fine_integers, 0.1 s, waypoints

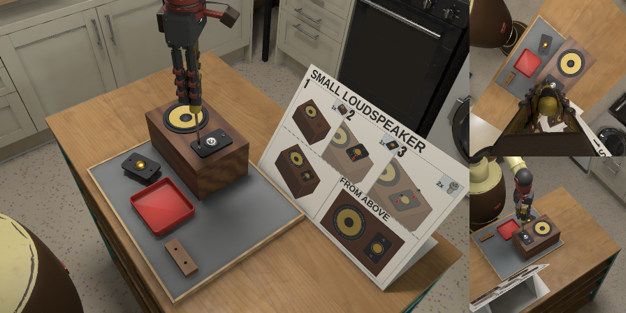R 557 -134 303, 0 0 -100, 89 46 0, 30. Camera 120 -608 803, 52 43 -74, 64 -77 0
55694,-13366,30312,-16321,-26835,-12,3039

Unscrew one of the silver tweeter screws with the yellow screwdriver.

55634,-13373,30463,-22090,-22311,-1,2131
